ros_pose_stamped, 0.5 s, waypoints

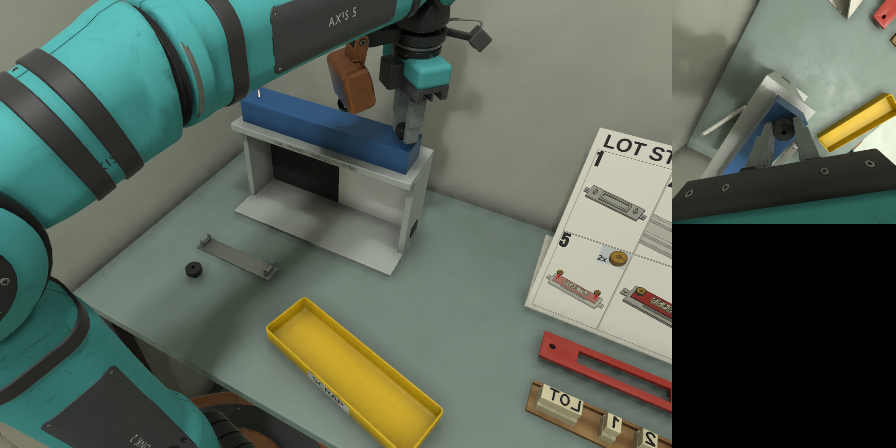R 488 -161 252, 0 0 -100, -75 -66 0, 27. Camera -112 -262 627, 68 24 -69, 34 -94 2
pose: {position: {x: 0.4875, y: -0.1605, z: 0.2518}, orientation: {x: 0.910, y: -0.414, z: 0.002, w: 0.000}}
gripper: {position: 0.0269}

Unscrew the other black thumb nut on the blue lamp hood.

pose: {position: {x: 0.4872, y: -0.1607, z: 0.2518}, orientation: {x: 0.912, y: -0.409, z: 0.001, w: 0.001}}
gripper: {position: 0.0419}
